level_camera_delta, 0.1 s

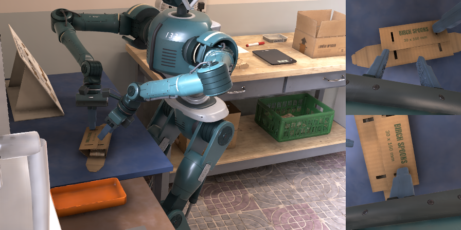R -244 839 1561, 5 92 -38, -100 5 -2, 0. L -182 808 1462, -53 83 16, 37 6 93, 54. Base. Camera 888, 3 44 90, 100 -6 0

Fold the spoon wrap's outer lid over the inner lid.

R500504500501500500501 L498494494497518496540
